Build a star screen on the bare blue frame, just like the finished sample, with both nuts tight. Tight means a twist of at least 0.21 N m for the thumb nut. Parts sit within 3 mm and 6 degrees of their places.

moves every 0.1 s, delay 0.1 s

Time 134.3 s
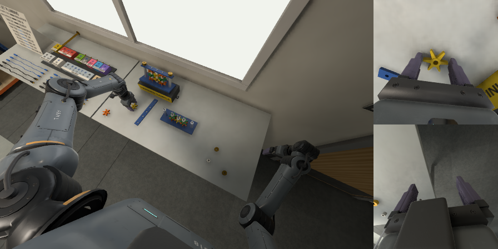C569 R630688275500600498589499454094e568642210 L402710372501600501519499598062e400589315 E528569

hold
L499500500500500501491
hold
hold
hold
L501493500
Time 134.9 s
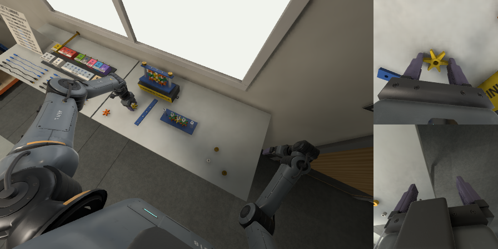C569 R630688275500600498589499454094e567642210 L402710372500600501519499598057e400589315 E528569

L504484498
L512474495499501499500
L521468492499503499500
L532466489500504500500
L540468486500504500500
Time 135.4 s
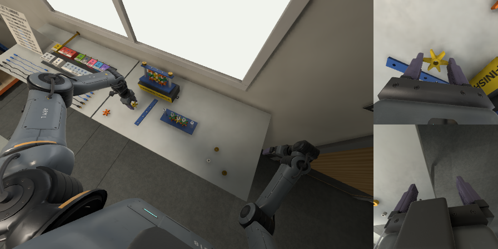C569 R630688275500600498589499454094e567642210 L409698370500600501522499598057e392579314 E528569

L544472485499504500500e498481501
L546476485499504500500
L548478485499504500500
L548479484499504500500
L549481483500505500500
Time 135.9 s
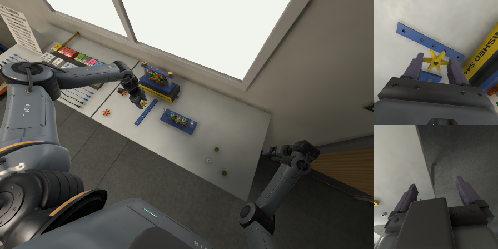C569 R630688275500600498589499454094e568642210 L431684362500600500529500596057e392572315 E528569

L550483483500505500500
L551486482500504500500e522496511
L551488482500504500500e528495513
L551489481499504500500e529495511
L551490481499504499500
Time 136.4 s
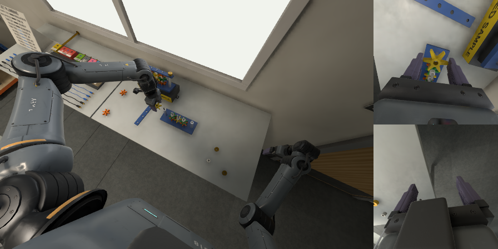C569 R630688275500600498589499454094e568642210 L459675352500600501537499593057e403569320 E528569

L551495481500505500500
L549502482500505500500
L541512485500504500500
L529520489500503500500
L516519494
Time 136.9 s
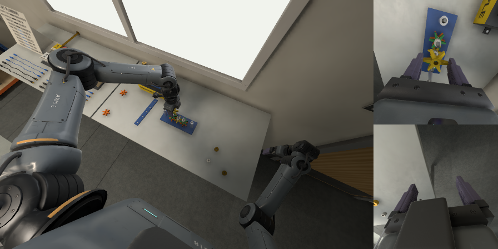C569 R630688275501600498589499454094e567642210 L485675342500600500544500590057e422572325 E528569

L505512498500501499500
L500505500
Le502497501
hold
hold
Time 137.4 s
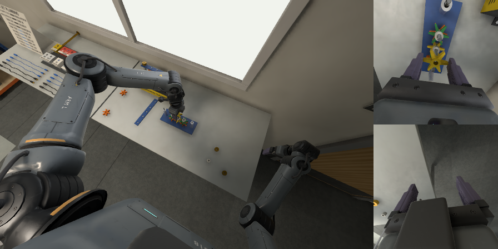C569 R630688275500600498589499454094e568642210 L489681341501600500546500589057e427575326 E528569

L499501500
L499502500
L498504501
L499505501
L499506500
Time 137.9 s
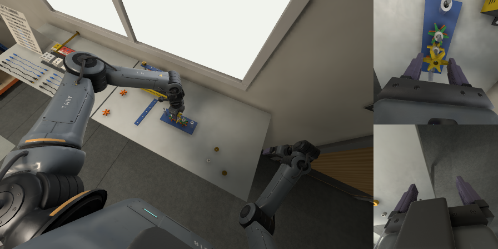C569 R630688275500600498589499454094e568642210 L489681341501600500546500589057e427574326 E528569

L499505500
L499504500
L500503500
hold
L500500500
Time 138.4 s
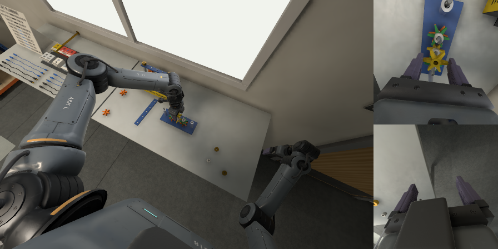C569 R630688275500600498589499454094e568642210 L488684341501600500546499589057e427576325 E528569

hold
L500500500
L500506501
L500512501500500501500
L500517501
L500519501
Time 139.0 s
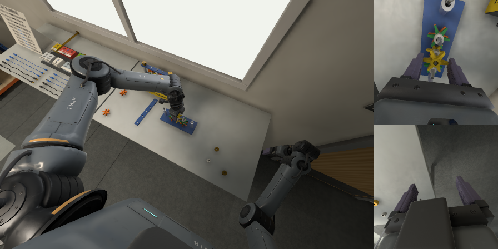C569 R630688275500600498589499454094e568642210 L489687341500600500546500589057e428577325 E528569

L499516501
L500510501501500500514
L500504501500500500513
hold
L500500501
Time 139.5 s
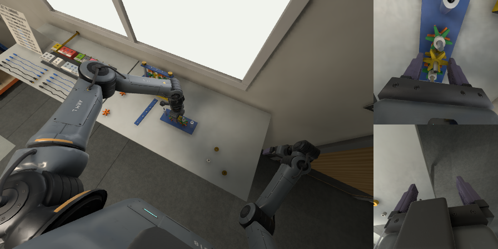C569 R630688275500600498589499454094e568642210 L488693341500600500546500589057e430581325 E528569

hold
hold
hold
hold
L500493500
L501483499
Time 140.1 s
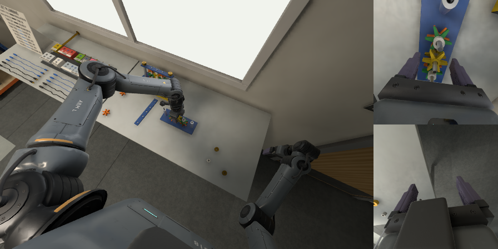C569 R630688275500600498589499454094e568642210 L488693341500600500546500589070e430581325 E528569

L503471496
L507463490501500500469e493480502
L515465478e500481502
L522472468e510487502
L527486462e518497501
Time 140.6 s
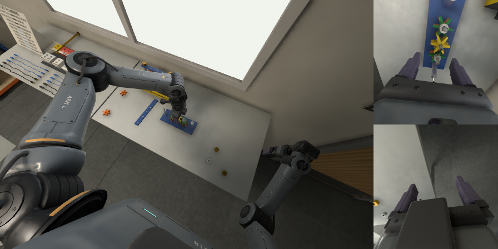C569 R630688275500600498589499454094e568642210 L493677334500600501546499589062e428574326 E528569

L530497460499500500500e526505500
L531508459e530508499
L530514459
L529518459
L528520460
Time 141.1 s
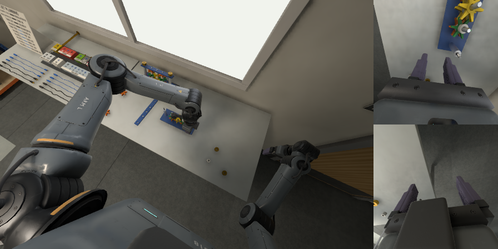C569 R630688275500600498589499454094e568642210 L509678312500600500546500589039e443576325 E528569

L528522460
L528522461
L529522461
L529523462e538518480
L528524462
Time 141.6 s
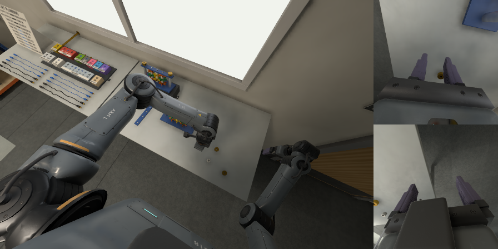C569 R630688275500600498589499454094e568642210 L525691290500600500546500589039e462588318 E528569

L526524463
L523522467
L519519473
L512514483
L506508491
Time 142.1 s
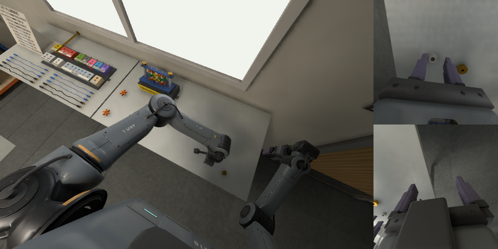C569 R630688275500600498589499454094e567642210 L537703272500600500546500589039e479598305 E528569

L502503497
hold
hold
L499506500
L499512500500500500488
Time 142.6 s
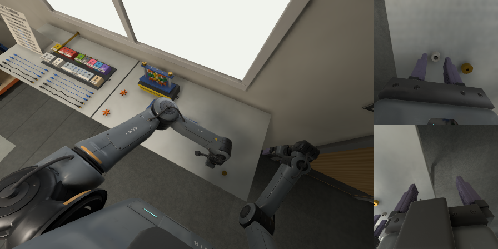C569 R630688275500600498589499454094e567642210 L538704271500600500546500589039e481600303 E528569

L500514500
L500512501
L500507501
hold
hold
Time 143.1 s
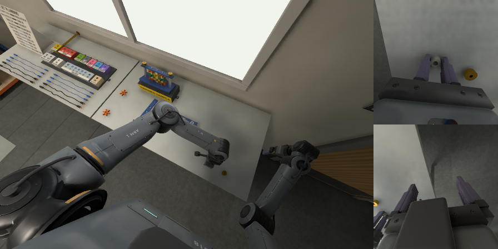C569 R630688275500600498589499454094e567642210 L538710271500600500546500589027e481603301 E528569

L500500500500500500490
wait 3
L500500500500500500496
hold
hold
L499493502
L496485505
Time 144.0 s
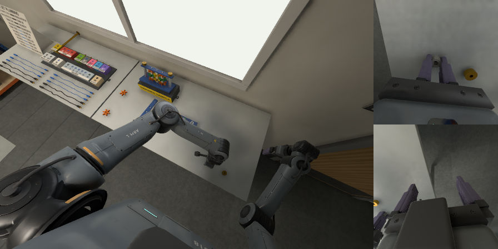C569 R630688275500600498589499454094e567642210 L538710271500600500546500589021e481603301 E528569

L490477515e489483518
L484472524e482478524
L477472532e473478527
L472475537e467478527
L471479540
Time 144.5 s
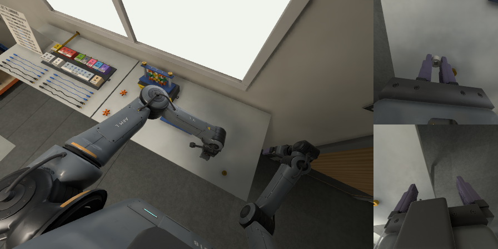C569 R630688275500600498589499454094e567642210 L530696283500600500546499589021e473594311 E528569

L472481540
L471483541
L470485542
L470486542
L470486542e464481510
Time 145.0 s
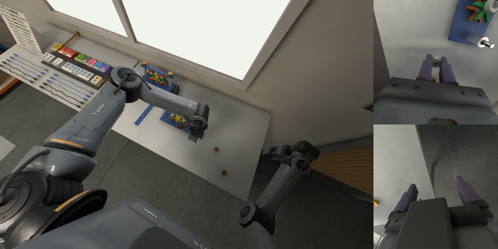C569 R630688275500600498589499454094e567642210 L514686306500600500546500589021e453584322 E528569

L470487542e468482507
L469488542e468484505
L469489541
L470490540
L473494536
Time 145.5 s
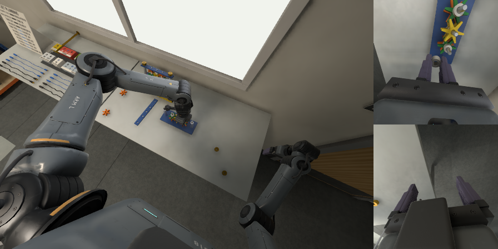C569 R630688275500600498589499454094e567642210 L497679329500600500546500589021e434575326 E528569

L477501530
L486506519
L494507509501499500500
L499505502
hold
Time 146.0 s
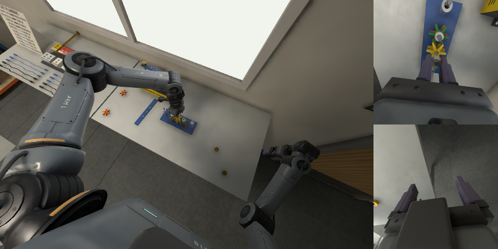C569 R630688275500600498589499454094e567642210 L489680340500600501546499589021e427574326 E528569

L500500500
hold
L500500500
L500502501
L500504501499500500500
L500505501
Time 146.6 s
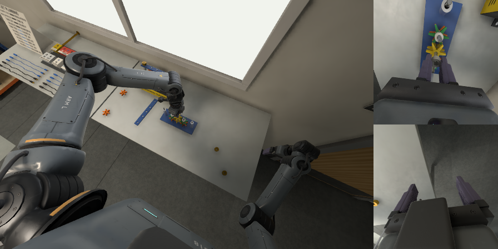C569 R630688275500600498589499454094e568642210 L489681341500600501546499589021e427574326 E528569

L500505500
L500505500
L500505500
hold
hold
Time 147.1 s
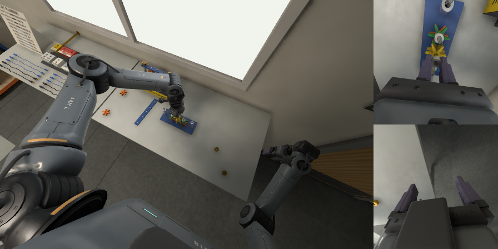C569 R630688275500600498589499454094e568642210 L489684341500600500546500589021e428576325 E528569

hold
L500507501
L500514501
L500514500
L500509500501500500515
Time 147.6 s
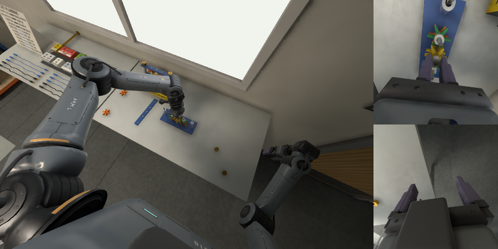C569 R630688275500600498589499454094e568642210 L489688341500600500546500589021e428578325 E528569

L500505501501500500513
hold
hold
hold
hold
hold
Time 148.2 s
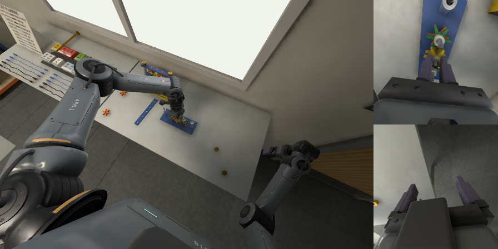C569 R630688275500600498589499454094e568642210 L489690341500600500546500589021e429580325 E528569

L500500500
hold
hold
hold
L499492500499500500540e499492501
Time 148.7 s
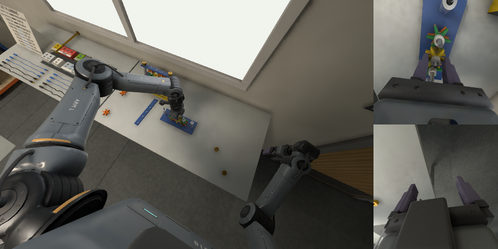C569 R630688275500600498589499454094e568642210 L489690341500600501546499589034e429580325 E528569

L497484500499501500540
L489474502500501500540
L479469502500501500540
L467472505500502500536
L458480506500503500500
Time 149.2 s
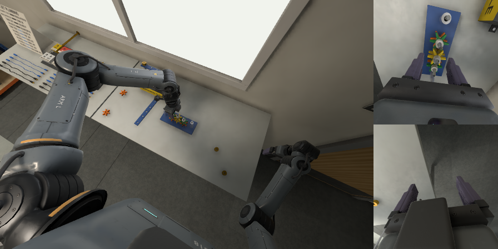C569 R630688275500600498589499454094e567642210 L482678342500600500547500588061e422573325 E528569

L451488506500503500500
L448495507500503500500e459490487
L448502507499504500500
L449505507500504500500
L448508506500503500500
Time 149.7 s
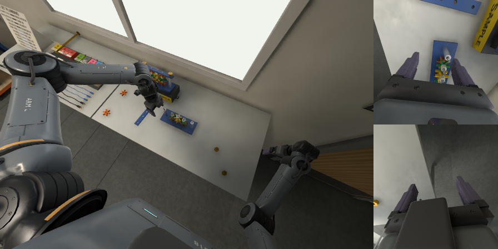C569 R630688275500600498589499454094e567642210 L455674346501600500553500585075e399568319 E528569

L449509506500503500500
L449511506500503501500
L449512506500503501500
L449513506500504500500
L449512507500504500500
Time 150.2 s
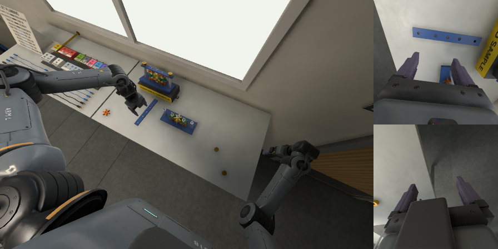C569 R630688275500600498589499454094e567642210 L426680349500600500558500581075e383569309 E528569

L450513508500503500500
L450513508500503500500
L450514508501503500500
L449514508501503500500
L450515507500504500500
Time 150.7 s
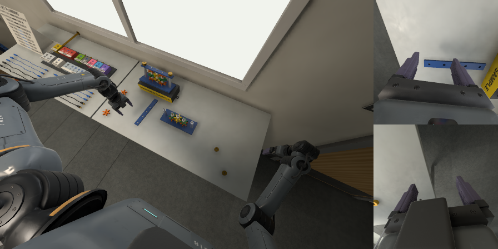C569 R630688275500600498589499454094e567642210 L398688354501600500563500577075e375571302 E528569

L451515507500504500500
L451515508501503500500
L451515507501503500500
L451516505500503501500
L453517505500503501500
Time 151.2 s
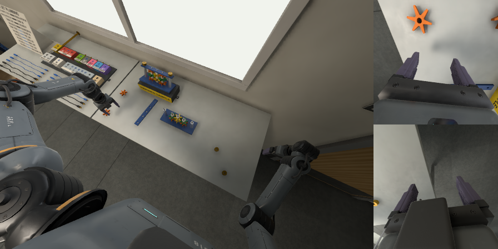C569 R630688275500600498589499454094e567642210 L371696358501600500568500573075e375575302 E528569

L459517505500503500500
L466516504501503500500
L478512502
L489507501
L496503501
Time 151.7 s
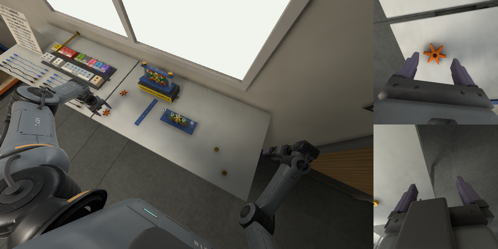C569 R630688275500600498589499454094e567642210 L353704360501600500572499570075e382586305 E528569

hold
hold
hold
L499506500
L498512500499499500488
L499514500
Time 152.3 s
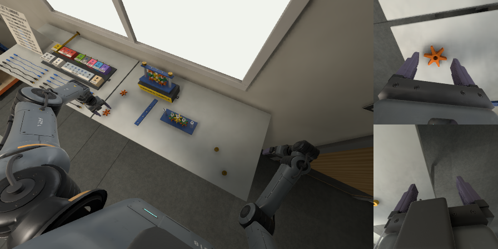C569 R630688275500600498589499454094e568642210 L352705360501600500572499570075e383589305 E528569

L500512501
L499507501
hold
hold
L500499500501500500490
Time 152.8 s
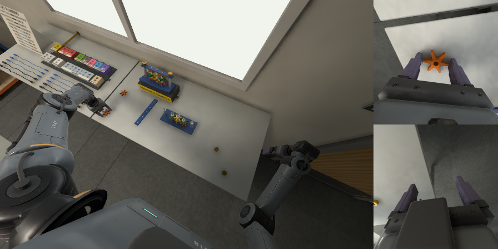C569 R630688275500600498589499454094e567642210 L352710360501600499571500570063e387596305 E528569

L501500500
L500500500
hold
hold
hold
L502492500
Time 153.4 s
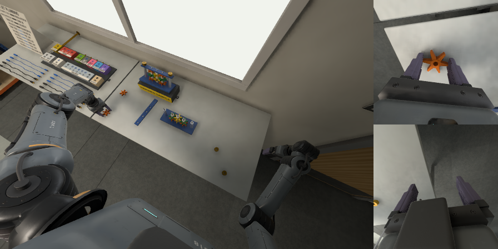C569 R630688275500600498589499454094e567642210 L352710360501600500571499570057e387595305 E528569

L506483499
L517475497499499500500
L530471494499498500500
L542473493500497500500
L548477491499497500500
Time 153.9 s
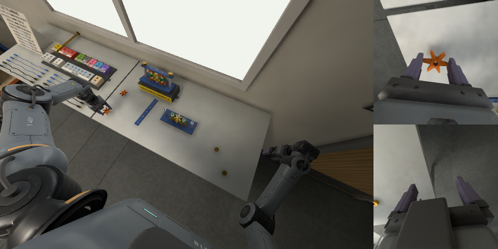C569 R630688275500600498589499454094e568642210 L359700359500600500570500572057e378581303 E528569

L551480490499497500500
L553482491499497499500
L553486490500497499500
L552488490500497500500
L553489491499497500500
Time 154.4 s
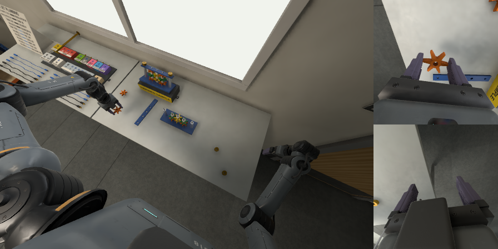C569 R630688275500600498589499454094e567642210 L387690353500600501566500575057e371573298 E528569

L554489493499497500500
L554489493500497500500e512497513
L553489492500497500500
L554489492500497499500
L555489492500496499500
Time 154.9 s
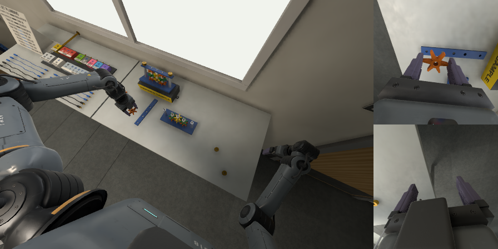C569 R630688275500600498589499454094e567642210 L416683349500600500561500579057e376572303 E528569

L553490492499496500500
L553491492499497500500e528501521
L553492492500497500500e532499522
L553493492500497500500
L555494493500497500500
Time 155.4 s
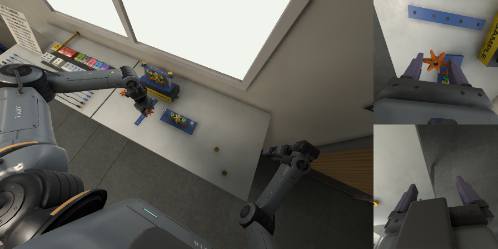C569 R630688275500600498589499454094e568642210 L446678344500600500555500583057e390572314 E528569

L555496492500497500500
L554497492500497500500
L553498492500497500500
L552499491500497499500e543504511
L551501491500497499500e545503509
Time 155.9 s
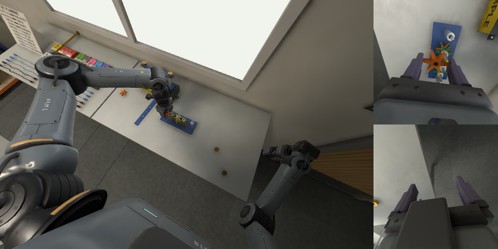C569 R630688275500600498589499454094e568642210 L476675340500600500550500586057e412575323 E528569

L546507492500498500500
L537512494500498500500
L523513497
L510510499
L502506500
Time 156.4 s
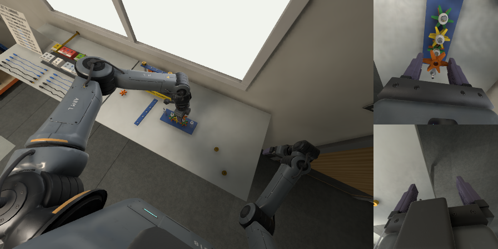C569 R630688275501600498589499454094e567642210 L498680336500600500547500588057e432578325 E528569

hold
L500500500500499500500
hold
hold
hold
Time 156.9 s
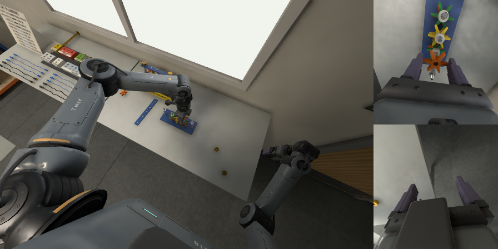C569 R630688275500600498589499454094e567642210 L498681336500600500546500589057e433579325 E528569

L499500501
L499501502
L499502501
L500503500
L501504500
L501504500
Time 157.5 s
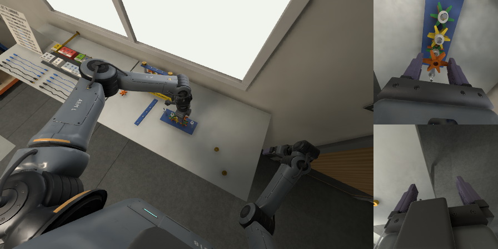C569 R630688275500600498589499454094e567642210 L498682336500600500546500589057e433580325 E528569

L500504499
L500504499
hold
hold
hold
L501507500
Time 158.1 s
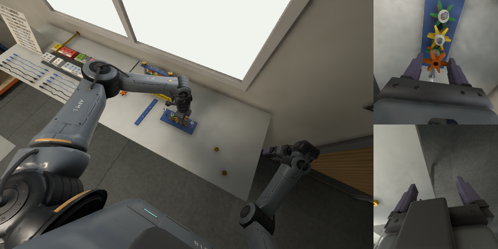C569 R630688275500600498589499454094e568642210 L498684336500600500546500589057e434581325 E528569

L501513500
L501513500
L501510500500500500514
L501506500500500500513
hold
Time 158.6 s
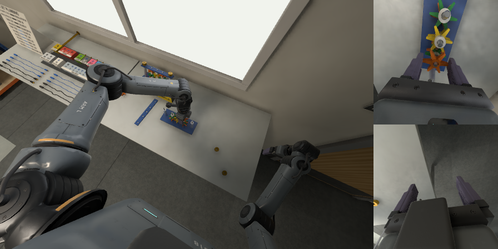C569 R630688275500600498589499454094e568642210 L498689336500600500546500589057e436584324 E528569

hold
hold
hold
hold
hold
L499493501500500500505
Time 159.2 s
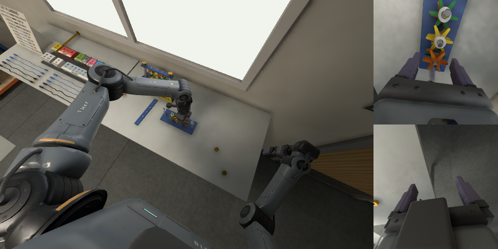C569 R630688275500600498589499454094e568642210 L499689336500600500546500589070e436584324 E528569

L496485500
L486476499
L475471497500499500500
L462474496500497500500e459480499
L454481495500496500500
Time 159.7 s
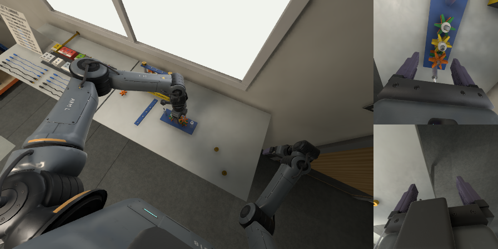C569 R630688275500600498589499454094e567642210 L491678335500600500545500589075e427579325 E528569

L449487495500495500500
L448491494500495500500
L447495494499496500500
L447499495499496500500
L448501496500496500500
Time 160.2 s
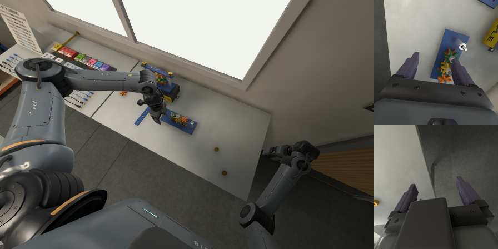C569 R630688275500600498589499454094e567642210 L462673333501600500537499593075e400573319 E528569

L449502496500496500500
L448503496500495501500
L448504496500495501500
L448505496500496500500
L448505495500496500500
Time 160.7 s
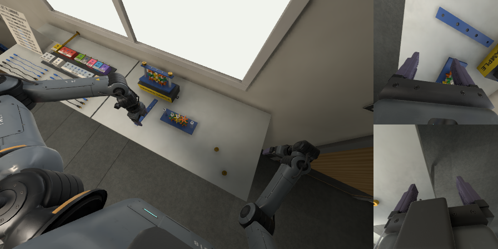C569 R630688275500600498589499454094e567642210 L433674331500600501529499596075e377571304 E528569

L448505496500495500500
L447505497500496500500
L447506497500496500500
L449507495500495500500
L449508494500495500500
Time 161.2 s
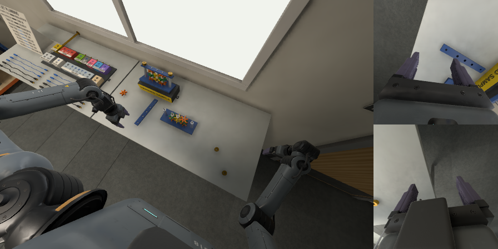C569 R630688275500600498589499454094e567642210 L404677329500600500521499598075e362568286 E528569

L448508493500496500500e487497473
Re500503500 L446508494500496500500e489499476
L447508496500495500500e493498481
L448508497500495500500e496498486
L448509497500496500500
